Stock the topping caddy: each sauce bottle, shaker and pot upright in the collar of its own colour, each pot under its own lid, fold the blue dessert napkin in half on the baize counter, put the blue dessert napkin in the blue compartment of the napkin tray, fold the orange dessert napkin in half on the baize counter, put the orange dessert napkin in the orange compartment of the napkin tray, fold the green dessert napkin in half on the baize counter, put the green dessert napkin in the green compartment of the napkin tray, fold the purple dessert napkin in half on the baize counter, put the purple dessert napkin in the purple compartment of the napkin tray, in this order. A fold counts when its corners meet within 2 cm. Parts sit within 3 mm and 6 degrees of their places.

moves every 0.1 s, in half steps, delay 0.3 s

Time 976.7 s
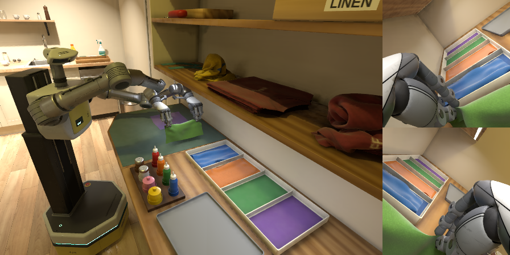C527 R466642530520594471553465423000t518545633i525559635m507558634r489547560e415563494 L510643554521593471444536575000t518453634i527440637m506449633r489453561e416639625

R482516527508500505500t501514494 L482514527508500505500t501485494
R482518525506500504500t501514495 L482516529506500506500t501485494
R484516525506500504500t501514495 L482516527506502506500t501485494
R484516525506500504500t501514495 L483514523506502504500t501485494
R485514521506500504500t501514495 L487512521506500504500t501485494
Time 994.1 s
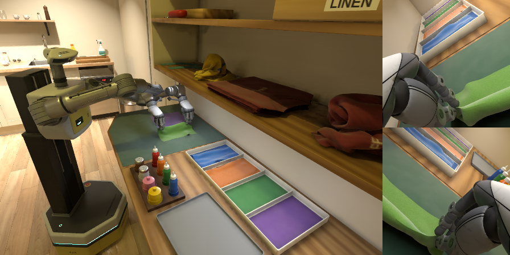C527 R451662558506599490556488418000t518545634i525560636m507558634r489547560e416579509 L494662582506599490441512580000t518453634i527440637m506449633r489453561e403644644

R493512508t501515494 L491512509504500502500t501485494
R494508506t501515494 L492510506504500502500t501485494
R496504504502500500500t501515494 Lt501485494
Rt501515494 Lt501485494
Rt501515494 Lt501485494
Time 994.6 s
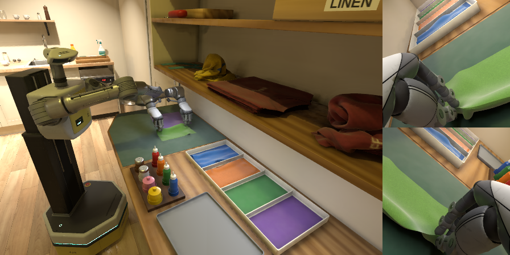C527 R448667562504600493557492418000t518545634i525560636m507558634r489547560e417583511 L492667586504600493441508580000t518453634i527440637m506449633r489453561e401645646

Rt501515494 Lt501485494
Rt501515494 Lt501485494
Rt501515494 Lt501485494
Rt501515494 Lt501485494
Rt501515494 Lt501485494
Rt501515494 Lt501485494
Rt501515494 Lt501486494
Rt501515494 Lt501485494
Rt501515494 Lt501485494
Rt501515494 Lt501486494
Rt501515494 Lt501486494
Rt501515494 Lt501486494
Rt501515494 Lt501486494
Rt501515494 Lt501485494
Rt501515494 Lt501485494
Rt501515494 Lt501485494
Rt501515494 Lt501486494
Rt501515494 Lt501486494
Rt501515494 Lt501485494
Rt501515494 Lt501485494
Rt501515494 Lt501485494
Rt501515494 Lt501485494
Rt501515494 Lt501485494
Rt501515494 Lt501485494
Rt501515494 Lt501485494
Rt501515494 Lt501485494
Rt501515494 Lt501485494
Rt501515494 Lt501485494
Rt501515494 Lt501485494
Rt501515494 Lt501485494
Rt501515494 Lt501485494
Rt501515494 Lt501485494
Rt501515494 Lt501485494
Rt501515494 Lt501485494
Rt501515494 Lt501485494
Rt501515494 Lt501485494
Rt501515494 Lt501485494
Rt501515494 Lt501485494
Rt501515494 Lt501485494
Rt501515494 Lt501485494
Rt501515494 Lt501485494
Rt501515494 Lt501485494
Rt501515494 Lt501485494
Rt501515494 Lt501485494
Rt501515494 Lt501485494
Rt501515494 Lt501485494
Rt501515494 Lt501485494
Rt501515494 Lt501485494
Rt501515494 Lt501485494
Rt501515494 Lt501485494
Rt501515494 Lt501485494
Rt501515494 Lt501485494
Rt501515494 Lt501485494
Rt501515494 Lt501486494
Rt501515494 Lt501485494
Rt501515494 Lt501485494
Rt501515494 Lt501485494
Rt501515494 Lt501486494
Rt501515494 Lt501486494
Rt501515494 Lt501485494
Rt501515494 Lt501485494
Rt501515494 Lt501485494
Rt501515494 Lt501485494
Rt501515494 Lt501485494
Rt501515494 Lt501485494
Rt501515494 Lt501485494
Rt501515494 Lt501485494
Rt501515494 Lt501485494
Rt501515494 Lt501485494
Rt501515494 Lt501485494
Rt501515494 Lt501485494
Rt501515494 Lt501485494
Rt501515494 Lt501485494
Rt501515494 Lt501485494
Rt501515494 Lt501485494
Rt501515494 Lt501485494
Rt501515494 Lt501485494
Rt501515494 Lt501485494
Rt501515494 Lt501485494
Rt501515494 Lt501485494
Rt501515494 Lt501485494
Rt501515494 Lt501485494
Rt501515494 Lt501485494
Rt501515494 Lt501485494
Rt501515494 Lt501485494
Rt501515494 Lt501485494
Rt501515494 Lt501485494
Rt501515494 Lt501485494
Rt501515494 Lt501485494
Rt501515494 Lt501485494
Rt501515494 Lt501485494
Rt501515494 Lt501485494
Rt501515494 Lt501485494
Rt501515494 Lt501485494
Rt501515494 Lt501485494
Rt501515494 Lt501485494
R498496496t501515494 L502496500t501485494
R498494496t501515494 L508494501t501485494
R500494496t501515494 L510494501t501485494
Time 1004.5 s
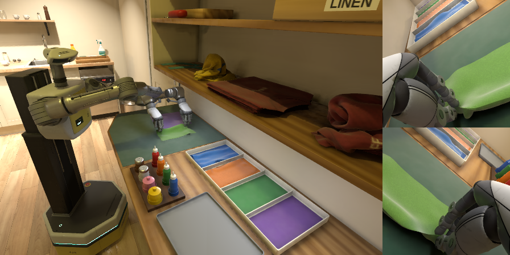C527 R448668563504600494557493418000t518545634i525560636m507558634r489547560e417583511 L492668587504600494441507580000t518453633i527440637m506449633r489453561e401645646

R500494496t501515494 L510492499t501485494
R500494496t501515494 L508492501t501485494
R498494496t501515494 L506492504t501485494
Rt501515494 L504494502t501485494
R496496498t501515494 Lt501485494
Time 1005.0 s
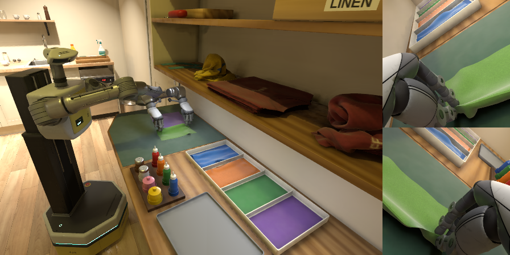C527 R449667562504600494557493418000t518545634i525560636m507558634r489547560e417582510 L494667588503600494441507580000t518453633i527440637m506449633r489453561e403643645

Rt501515494 Lt501485494
Rt501515494 Lt501485494
Rt501515494 Lt501485494
Rt501515494 Lt501485494
Rt501515494 Lt501485494
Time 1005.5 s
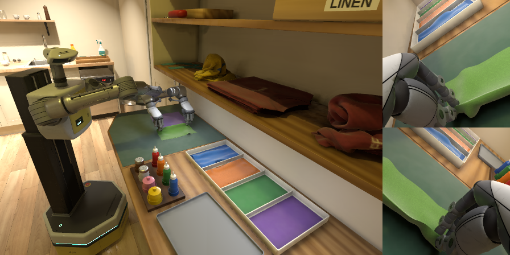C527 R449666562504600494557493418000t518545634i526560636m507558635r489547560e417582510 L495666588504600494441507580000t518453633i527440637m506449633r489453561e403643644

Rt501515494 Lt501485494
Rt501515494 Lt501485494
Rt501515494 Lt501485494
Rt501515494 Lt501485494
Rt501515494 Lt501485494
Rt501515494 Lt501485494
Rt501515494 Lt501485494
Rt501515494 Lt501485494
Rt501515494 Lt501485494
Rt501515494 Lt501485494
Rt501515494 Lt501485494
Rt501515494 Lt501485494
Rt501515494 Lt501485494
Rt501515494 Lt501485494
Rt501515494 Lt501485494
Rt501515494 Lt501485494
Rt501515494 Lt501485494
Rt501515494 Lt501485494
Rt501515494 Lt501485494
Rt501515494 Lt501485494
Rt501515494 Lt501485494
Rt501515494 Lt501485494
Rt501515494 Lt501485494
Rt501515494 Lt501485494
Rt501515494 Lt501485494
Rt501515494 Lt501485494
Rt501515494 Lt501485494
Rt501515494 Lt501485494
Rt501515494 Lt501486494
Rt501515494 Lt501485494
Rt501515494 Lt501485494
Rt501515494 Lt501485494
Rt501515494 Lt501486494
Rt501515494 Lt501486494
Rt501515494 Lt501485494
Rt501515494 Lt501485494
Rt501515494 Lt501485494
Rt501515494 Lt501485494
Rt501515494 Lt501485494
Rt501515494 Lt501485494
Rt501515494 Lt501485494
Rt501515494 Lt501485494
Rt501515494 Lt501485494
Rt501515494 Lt501485494
Rt501515494 Lt501485494
Rt501515494 Lt501486494
Rt501515494 Lt501486494
Rt501515494 Lt501485494
Rt501515494 Lt501485494
Rt501515494 Lt501485494
Rt501515494 Lt501485494
Rt501515494 Lt501486494
Rt501515494 Lt501485494
Rt501515494 Lt501485494
Rt501515494 Lt501485494
Rt501515494 Lt501485494
Rt501515494 Lt501485494
Rt501515494 Lt501486494
Rt501515494 Lt501486494
Rt501515494 Lt501485494
Rt501515494 Lt501485494
Rt501515494 Lt501485494
Rt501515494 Lt501486494
Rt501515494 Lt501486494
Rt501515494 Lt501485494
Rt501515494 Lt501485494
Rt501515494 Lt501485494
Rt501515494 Lt501486494
Rt501515494 Lt501486494
Rt501515494 Lt501485494
Rt501515494 Lt501485494
Rt501515494 Lt501485494
Rt501515494 Lt501486494
Rt501515494 Lt501486494
Rt501515494 Lt501485494
Rt501515494 Lt501485494
Rt501515494 Lt501485494
Rt501515494 Lt501486494
Rt501515494 Lt501486494
Rt501515494 Lt501485494
Rt501515494 Lt501485494
Rt501515494 Lt501485494
Rt501515494 Lt501486494
Rt501515494 Lt501486494
Rt501515494 Lt501485494
Rt501515494 Lt501485494
Rt501515494 Lt501485494
Rt501515494 Lt501486494
Rt501515494 Lt501486494
Rt501515494 Lt501485494
Rt501515494 Lt501485494
Rt501515494 Lt501486494
Rt501515494 Lt501486494
Rt501515494 Lt501485494
Rt501515494 Lt501485494
Rt501515494 Lt501486494
Rt501515494 Lt501486494
Rt501515494 Lt501485494
Rt501515494 Lt501485494
Rt501515494 Lt501486494
Rt501515494 Lt501486494
Rt501515494 Lt501485494
Rt501515494 Lt501485494
Rt501515494 Lt501486494
Rt501515494 Lt501486494
Rt501515494 Lt501486494
Rt501515494 Lt501485494
Rt501515494 Lt501485494
Rt501515494 Lt501486494
Rt501515494 Lt501486494
Rt501515494 Lt501486494
Rt501515494 Lt501486494
Rt501515494 Lt501486494
Rt501515494 Lt501486494
Rt501515494 Lt501486494
Rt501515494 Lt501486494
Rt501515494 Lt501485494
Rt501515494 Lt501485494
Rt501515494 Lt501486494
Rt501515494 Lt501486494
R498498496t501515494 Lt501486494
R499490492498500500500t501515494 L500490496498500498500t501486494
R501482488496500498500t501515494 L501482490496500496500t501486494
R505472480494500496500t501515494 L505470480494500494500t501486494
R508464473490500495500t501515494 L508462471492500493500t501486494
R512458467487500491500t501515494 L510454467489500491500t501486494
R514456465485500491500t501515494 L512452465487500489500t501485494
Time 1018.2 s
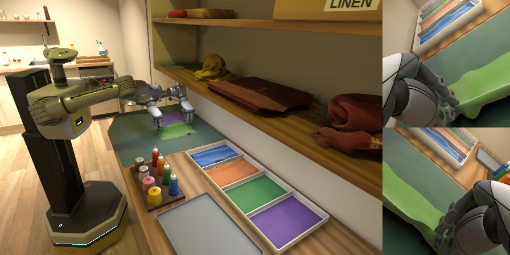C527 R450663560505599491557490418000t518545634i526560636m507558635r489547560e416579509 L496663586506599491441511580000t518453633i527440637m506449633r489453561e404643644

R514454465485500491500t501515494 L514452465485500489500t501485494
R514454465483500489500t501515494 L516454463483500489500t501486494
R516456463483500489500t501515494 L518456463485500489500t501486494
R518458461485500491500t501515494 L518458463485500489500t501485494
R519462459485500491500t501515494 L517462459485500489500t501485494
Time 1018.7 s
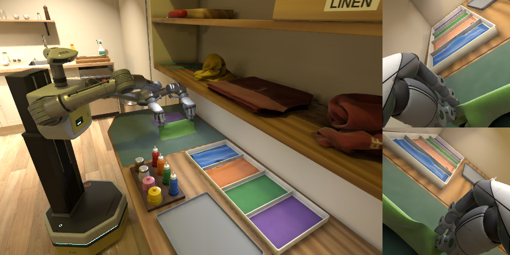C527 R454652551514597479555475421000t518545634i525560636m507558634r489547560e414571508 L500652577514597479443525578000t518453633i527440637m506449633r489453561e406642640

R521466457485500491500t501515494 L517468457487500489500t501486494
R523468456487500491500t501515494 L519472455487500491500t501486494
R523472454487500491500t501515494 L521474453487500491500t501486494
R523478452490500493500t501515494 L525476448490500493500t501486494
R523482450494500494500t501515494e493478488 L527480448494500494500t501486494
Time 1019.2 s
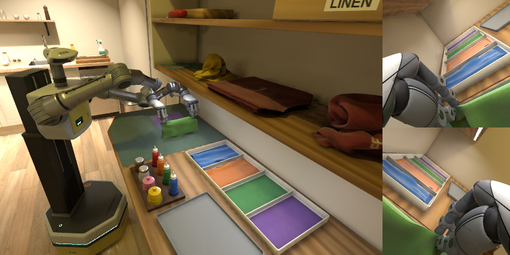C527 R460642540522592467553461425000t518545634i525560636m507558634r489547560e413565505 L506643566523592468446540574000t518453633i527441637m506449633r489453561e410642634

R523488446t501515494e493476484 L525486446t501485494
R523490444498500498500t501515494 L523492446498498496500t501485494
R523492448498500498500t501515494 L523494452498498496500t501486494
R519498455496500498500t501515494 L521494459t501486494
R514498467t501515494 L514494469t501486494
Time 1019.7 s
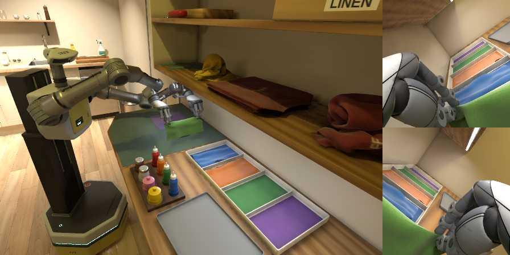C527 R467638527526589462551454427000t518545634i525560636m507558634r489547560e412558499 L513639552526589462447546572000t518453633i527440637m506449633r489453561e416641623

R509496477t501515494 L509494477498500498500t501486494
R503496488t501515494 L503496488t501486494
Rt501515494 Lt501486494
Rt501515494 Lt501486494
Rt501515494 Lt501486494
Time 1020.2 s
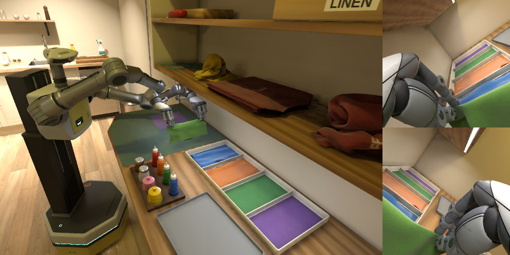C527 R472638520526588461551453428000t518545634i525560636m507558634r489547560e412558494 L517638545527588461448547571000t518453633i527441637m506449633r489453561e419639617

Rt501515494 Lt501486494
Rt501515494 Lt501486494
Rt501515494 Lt501486494
Rt501515494 Lt501486494
Rt501515494 Lt501486495
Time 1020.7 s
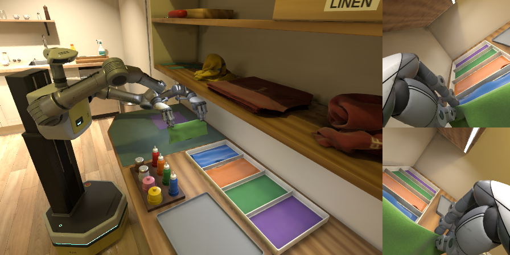C527 R472638520526588461551453428000t518545634i525560636m507558634r489547560e412558494 L517638545527588461448548571000t518453633i527441637m506449633r489453561e419639617

Rt501515494 Lt501486495
Rt501515494 Lt501486494
Rt501515494 Lt501486494
Rt501515494 Lt501486494
Rt501515494 Lt501486494
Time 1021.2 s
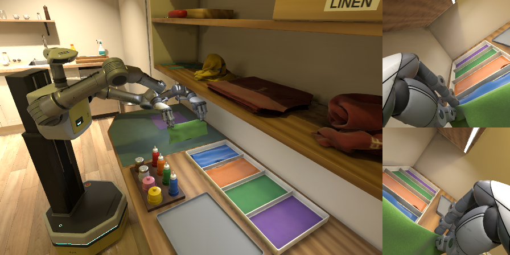C527 R472638520526588461551453428000t518545634i525560636m507558634r489547560e412558494 L517638545527588461448548571000t518453633i527440637m506449633r489453561e419639617

Rt501515494 Lt501486494
Rt501515494 Lt501486494
Rt501515494 Lt501486494
Rt501515494 Lt501486494
Rt501515494 Lt501486494
Rt501515494 Lt501486494
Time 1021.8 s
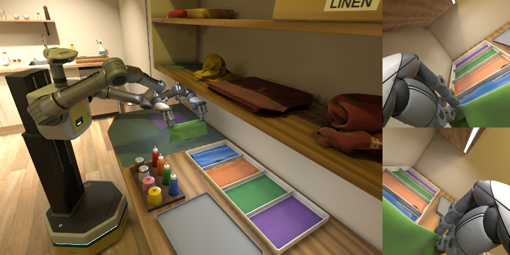C527 R472638520526588461551453428000t518545634i525560636m507558634r489547560e412558494 L517638545527588461448548571000t518453633i527440637m506449633r489453561e419639617

Rt501515494 Lt501486494
Rt501515494 Lt501486494
Rt501515494 Lt501486494
Rt501515494 Lt501486495
Rt501515494 Lt501486495
Rt501515494 Lt501486494
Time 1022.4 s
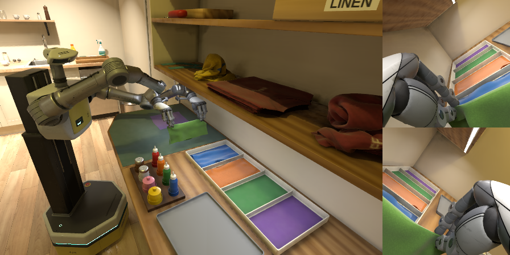C527 R472638520526588461551453428000t518545634i525560636m507558634r489547560e412558494 L517638545528588461448548571000t518453633i527440637m506449633r489453561e419639617

Rt501515494 Lt501486494
Rt501515494 Lt501486494
Rt501515494 Lt501486494
Rt501515494 Lt501486494
Rt501515494 Lt501486494
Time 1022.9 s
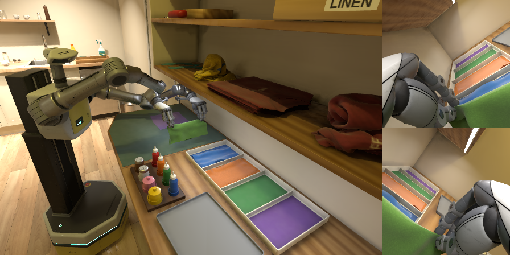C527 R472638520526588461551453428000t518545634i525560636m507558634r489547560e412558494 L517638545527588461448548571000t518453633i527440637m506449633r489453561e419639617

Rt501515494 Lt501486494
Rt501515494 Lt501486494
Rt501515494 Lt501486494
Rt501515494 Lt501486494
Rt501515494 Lt501486494
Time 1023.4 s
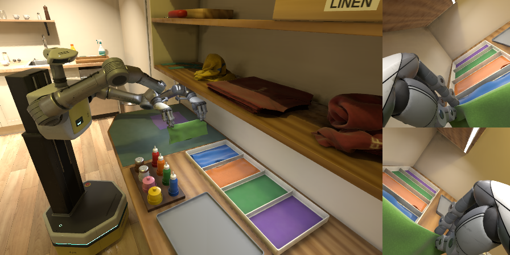C527 R472638520526588461551453428000t518545634i525560636m507558634r489547560e412558494 L517638545528588461448548571000t518453633i527440637m506449633r489453561e419639617

Rt501515494 Lt501486494
Rt501515494 Lt501486494
Rt501515494 Lt501486495
Rt501515494 Lt501486495
Rt501515494 Lt501486494
Rt501515494 Lt501486494
Rt501515494 Lt501486494
Rt501515494 Lt501486494
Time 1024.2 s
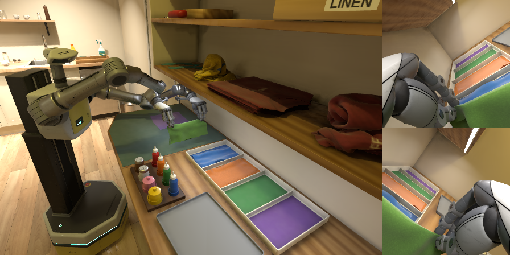C527 R472638520526588461551453428000t518545634i525560636m507558634r489547560e412558494 L517638545528588461448548571000t518453633i527440637m506449633r489453561e419639617

Rt501515494 Lt501486494
Rt501515494 Lt501486494
Rt501515494 Lt501486494
Rt501515494 Lt501486494
Rt501515494 Lt501486494
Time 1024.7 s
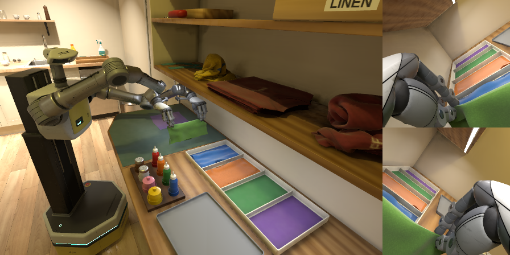C527 R472638520526588461551453428000t518545634i525560636m507558634r489547560e412558494 L517638545527588461448548571000t518453633i527440637m506449633r489453561e419639617

Rt501515494 Lt501486494
Rt501515494 Lt501486494
Rt501515494 Lt501486494
Rt501515494 Lt501486495
Rt501515494 Lt501486495
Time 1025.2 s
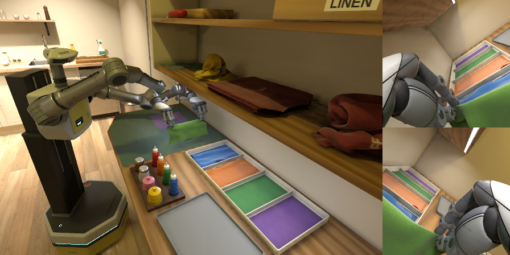C527 R472638520526588461551453428000t518545634i525560636m507558634r489547560e412558494 L517638545528588461448548571000t518453633i527440637m506449633r489453561e419639617

Rt501515494 Lt501486494
Rt501515494 Lt501486494
Rt501515494 Lt501486494
Rt501515494 Lt501486494
Rt501515494 Lt501486494
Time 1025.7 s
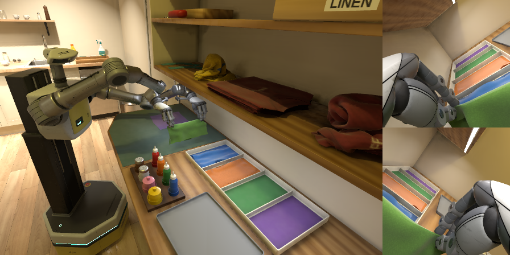C527 R472638520526588461551453428000t518545634i525560636m507558634r489547560e412558494 L517638545528588461448548571000t518452633i527440637m506449633r489453561e419639617

Rt501515494 Lt501486494
Rt501515494 Lt501486494
Rt501515494 Lt501486494
Rt501515494 Lt501486494
Rt501515494 Lt501486494
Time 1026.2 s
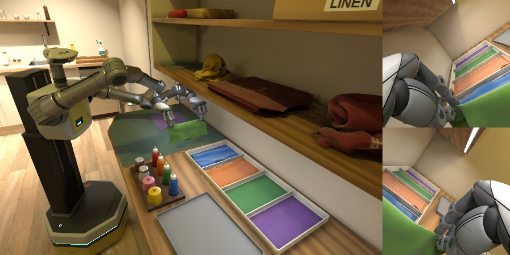C527 R472638520526588461551453428000t518545634i525560636m507558634r489547560e412558494 L517638545528588461448548571000t518453633i527440637m506449633r489453561e419639617

Rt501515494 Lt501486494
Rt501515494 Lt501486495
Rt501515494 Lt501486495
Rt501515494 Lt501486494
Rt501515494 Lt501486494
Rt501515494 Lt501486494
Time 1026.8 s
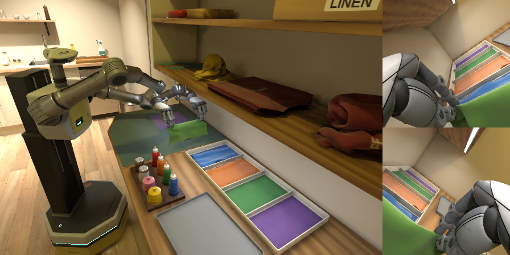C527 R472638520526588461551453428000t518545634i525560636m507558634r489547560e412558494 L517638545528588461448548571000t518453633i527440637m506449633r489453561e419639617

Rt501515494 Lt501486494
Rt501515494 Lt501486494
Rt501515494 Lt501486494
Rt501515494 Lt501486494
Rt501515494 Lt501486494
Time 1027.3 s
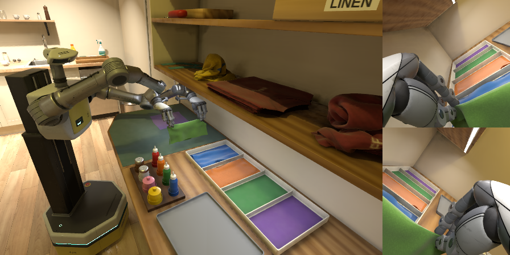C527 R472638520526588461551453428000t518545634i525560636m507558634r489547560e412558494 L517638545528588461448548571000t518452633i527440637m506449633r489453561e419639617

Rt501515494 Lt501486494
Rt501515494 Lt501486494
Rt501515494 Lt501486494
Rt501515494 Lt501486494
Rt501515494 Lt501486495
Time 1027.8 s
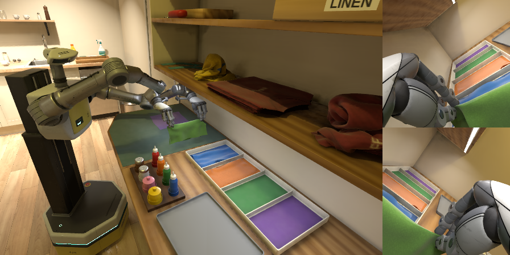C527 R472638520526588461551453428000t518545634i525560636m507558634r489547560e412558494 L517638545528588461448548571000t518452633i527440637m506449633r489453561e419639617

Rt501515494 Lt501486495
Rt501515494 Lt501486494
Rt501515494 Lt501486494
Rt501515494 Lt501486494
Rt501515494 Lt501486494
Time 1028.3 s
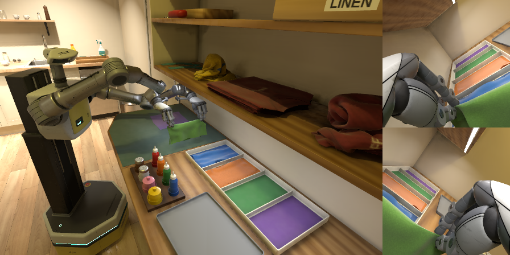C527 R472638520526588461551453428000t518545634i525560636m507558634r489547560e412558494 L517638545528588461448548571000t518452633i527440637m506449633r489453561e419639617

Rt501515494 Lt501486494
Rt501515494 Lt501486494
Rt501515494 Lt501486494
Rt501515494 Lt501486494
Rt501515494 Lt501486494
Rt501515494 Lt501486494
Rt501515494 Lt501486494
Rt501515494 Lt501486494
Rt501515494 Lt501486494
Rt501515494 Lt501486494
Rt501515494 Lt501486494
Rt501515494 Lt501486494
Rt501515494 Lt501486494
Rt501515494 Lt501486494
R496500498t501515494 L496500500502500500500t501486494
R496506500504502502500t501515494 L496508502504500502500t501486494
R494514502506502504500t501515494 L494514506506500504500t501486494
R493522508508502505500t501515494 L493520510508500505500t501486494
R489526515510500505500t501515494 L491522517510500507500t501486495
R487528519512500507500t501515494 L487524521512500507500t501486495
R483526521512500507500t501515494 L484524525512500507500t501486494
R482524525510500507500t501515494 L482522527510500507500t501486494
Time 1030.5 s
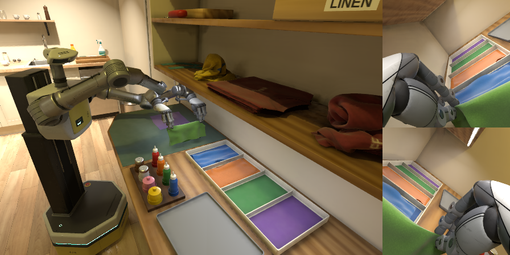C527 R470643522523591466551459425000t518545634i525560636m507558634r489547560e414560494 L516643548524591466446541573000t518452633i527440637m506449633r489453561e418639618

R480522527510500507500t501515494 L482518529510500507500t501486494i496513495
R482518529510500505500t501515494 L482516531510500507500t501486494
R482516529510500505500t501515494 L482514531508500507500t501486494
R480516531508500505500t501515494 L482514529508500507500t501486494
R480516531508500505500t501515494 L482516529508500507500t501486494
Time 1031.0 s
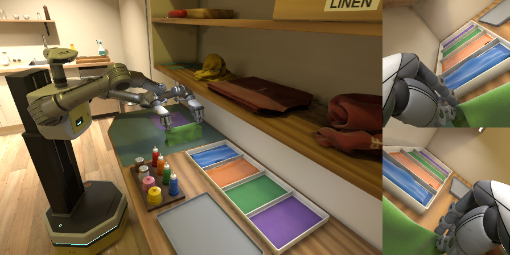C527 R466649530517595475553469421000t518545634i525560636m507558634r489547560e416564495 L512649556518595476444530577000t518452633i527440637m506449633r489453561e416639623

R480516531508500505500t501515494 L480516531508500505500t501486494
R480516529508500505500t501515494 L480516529508500505500t501486494
R480516529508500505500t501515494 L480516531508500505500t501486494
R480518529508500505500t501515494 L480516531506500506500t501486494e489498523
R482518529508500505500t501515494 L480518531506500506500t501486494
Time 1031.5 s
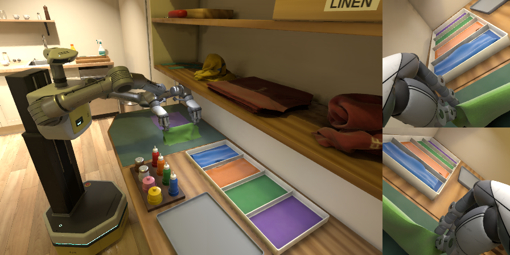C527 R461654539512598481555478419000t518545634i525560636m507558634r489547560e416568498 L507654565513598483442522579000t518452633i527440637m506449633r489453561e414640629

R482518529506500504500t501515494 L482518531506500506500t501486494
R482520527506500504500t501515494 L484520529506500504500t501486494
R482522525506500504500t501515494 L484522529506500504500t501486494
R482524525506500504500t501515494 L482524529506500506500t501486494
R484524525506498504500t501515494 L484522525506500506500t501486494
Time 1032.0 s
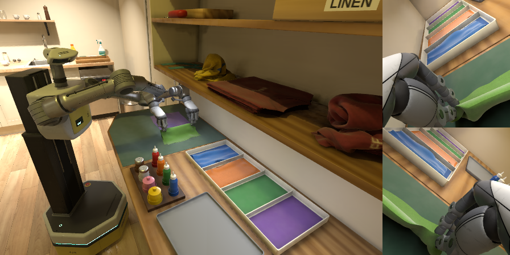C527 R457660547508599487555485418000t518545634i525560636m507558634r489547560e417573502 L502659573509599488441515579000t518452633i527440637m506449633r489453561e410641635

R487522521506498504500t501515494 L485520521506500504500t501486494
R489518517506500504500t501515494 L489516517504500504500t501486494
R491514513t501515494 L493510510t501486494
R492508506t501515494 L496506504502500502500t501486494
R496502502502500500500t501515494 Lt501486495
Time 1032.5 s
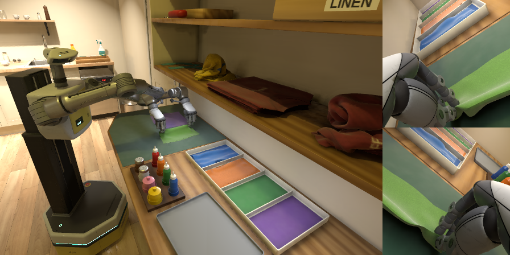C527 R453666554505600493556491418000t518545634i525560636m507558635r489547560e417578505 L499666580505600493441508580000t518452633i527440637m506449633r489453561e407642639

Rt501515494 L498498498t501486495
Rt501515494 Lt501486494
Rt501515494 Lt501486494
Rt501515494 Lt501486494
Rt501515494 Lt501486494
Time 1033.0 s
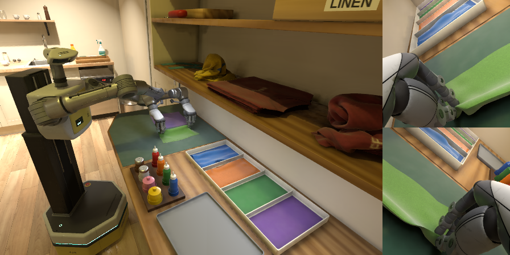C527 R453667555504600494556492417000t518545634i525560636m507558635r489547560e417579506 L498667581504600494441507580000t518452633i527440637m506449633r489453561e407642639

Rt501515494 Lt501486494
Rt501515494 Lt501486494
Rt501515494 Lt501486494
Rt501515494 Lt501486494
Rt501515494 Lt501486494
Rt501515494 Lt501486494
Rt501515494 Lt501486494
R496500498t501515494 L498500500t501486494
R496502498t501515494 L496502500t501486494
R494506500500498502500t501515494 L494506502502502500500t501486494
R494508500502498502500t501515494 L494510502t501486494
R492508503502500502500t501515494 L494512502t501486494
R494508502502500502500t501515494 L494512502500502502500t501486495
R494504502t501515494 L496508502t501486495
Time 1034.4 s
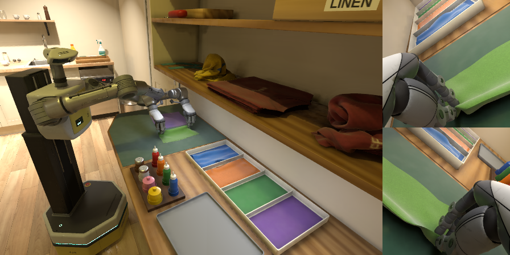C527 R452669555504600494557493418000t518545634i525560636m507558635r489547560e418579506 L498668582504600495441507581000t518452633i527440637m506449633r489453561e406643640

R496502500t501515494 L496506502502502500500t501486494
Rt501515494 Lt501486494
Rt501515494 Lt501486494
Rt501515494 Lt501486494
Rt501515494 Lt501486494
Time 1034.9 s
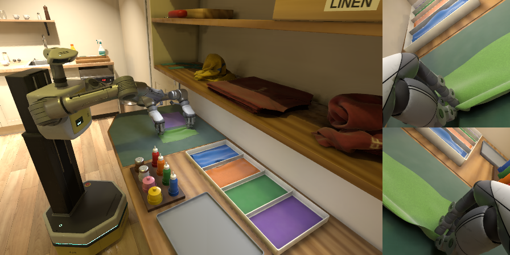C527 R451670556503600495557494418000t518545634i525560636m507558635r489547560e418580506 L497671582503600495442506582000t518452633i527440637m506449633r489453561e406644640

Rt501515494 Lt501486494
Rt501515494 Lt501486494
Rt501515494 Lt501486494
Rt501515494 L500498498t501486494
Rt501515494 Lt501486494
Rt501515494 Lt501486494
Rt501515494 Lt501486494
Rt501515494 Lt501486494
Rt501515494 Lt501489496i496510496m500501499
Rt501515494 Lt499502499i498499498m501490501r500502504
Rt501515494 L496498500t496520501i500486500m501477502r500501506
Rt501515494 L496496502t496523502i500483500m501473503r500503509
Rt501515494 L498492500t496524501i499482499m500480501r500502507
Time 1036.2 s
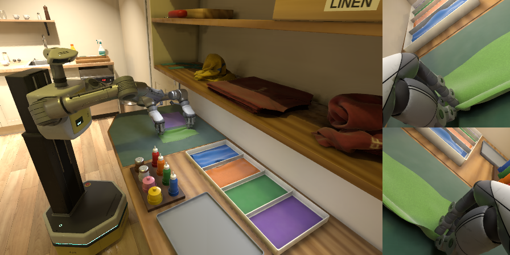C527 R451670556503600495557494418000t518545634i525560636m507558635r489547560e418580506 L497671582503600495442506582000t518452633i526439636m506447633r489454561e406644640

Rt501515494 L498488500t498512500i499490499
Rt501515494 L500484498
Rt501515494 L502476498m500499500
Rt501515494 L504470496
Rt501515494 L509464491
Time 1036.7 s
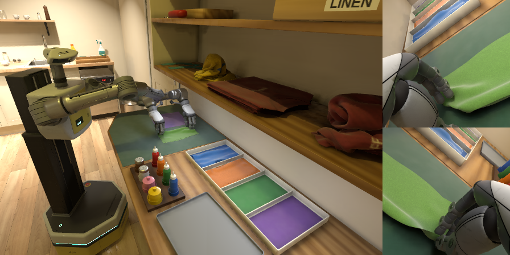C527 R451670556503600495557494418000t518545634i525560636m507558635r489547560e418580506 L497669583503600495442506582043t514479634i525420635m507420635r489457571e406643641

Rt501515494 L515464487
Rt501515494 L517468485
Rt501515494 L511476487
Rt501515494
Rt501515494
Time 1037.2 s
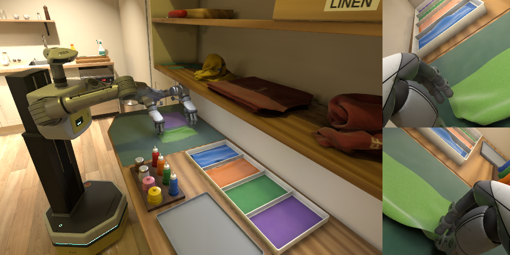C527 R451670556503600495557494418000t518545634i525560636m507558635r489547560e418580506 L501661581503600495442506582044t514479634i526419635m507419635r489457571e410638638

Rt501515494 L498498498
Rt501515494
Rt501515494 L500500494t500499500
Rt501515494 L501502490t500494499i500502500m500502500
Rt501515494 L503506484502502502500t500499500i500501500m500501500
Rt501515494 L507512478502504504500t500497500i500501500m500501500
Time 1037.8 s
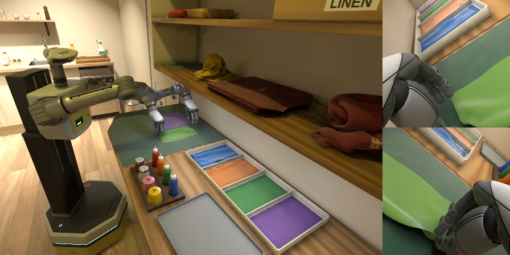C527 R451670556503600495557494418000t518545634i525560636m507558635r489547560e418580506 L502660580503600495442506582043t514479634i526419635m507419635r489457571e411637636

Rt501515494 L508516471504506504500t500491499i500504499m500504499r500500498
Rt501515494 L510518467504506502500t500499500i500501500m500501500r500500501
Rt501515494 L510518469504506502500t499503500r500500501
Rt501515494 L508522475
Rt501515494 L505522484502502500500
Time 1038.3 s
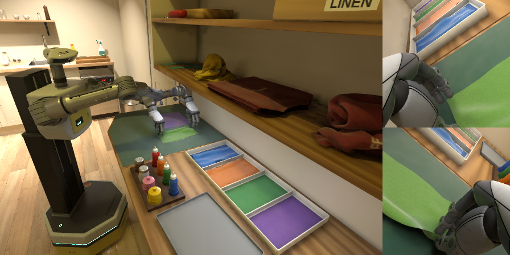C527 R451670556503600495557494418000t518545634i525560636m507558635r489547560e418580506 L504663575501600497445502584033t515472634i526423635m507423635r489457570e414636630

Rt501515494 L501524490502502500500
Rt501515494 L500520494
Rt501515494 L498516496
Rt501515494 L498508498
Rt501515494 L498502498
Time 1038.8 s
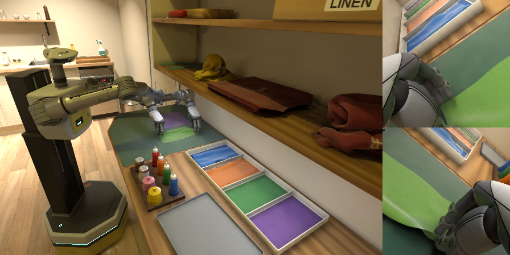C527 R451670556503600495557494418000t518545634i525560636m507558635r489547560e418580506 L506670571499600499448500585039t514477634i526422635m507422635r489457572e416638626

Rt501515494
Rt501515494
Rt501515494
Rt501515494
Rt501515494 L498502498
Rt501515494 L498504498
Rt501515494 L496506498
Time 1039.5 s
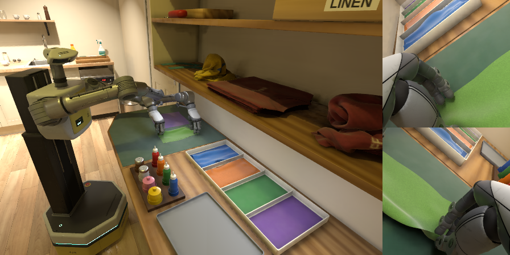C527 R451670556503600495557494418000t518545634i525560636m507558635r489547560e418580506 L506672571499600499448500585039t514477634i526422635m507422635r489457572e416638625

Rt501515494 L496504500
Rt501515494 L498504500
Rt501515494 L498506498
Rt501515494
Rt501515494 Lm500499501
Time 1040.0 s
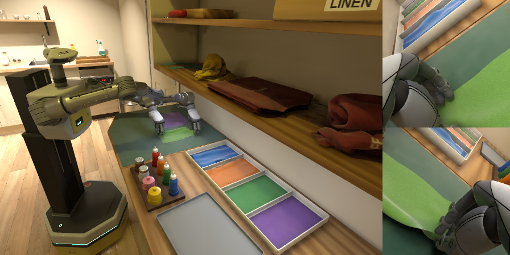C527 R451670556503600495557494418000t518545634i525560636m507558635r489547560e418580506 L506673571500600499448501585039t514477634i526422635m507422635r489457572e415639625

Rt501515494 L496506500
Rt501515494 Li500499501
Rt501515494 Lm500498501
Rt501515494
Rt501515494
Rt501515494
Rt501515494 Li501499500
Rt501515494 L498506500500500500500
Rt501515494 L496506500
Rt501515494 L496506500498500500500
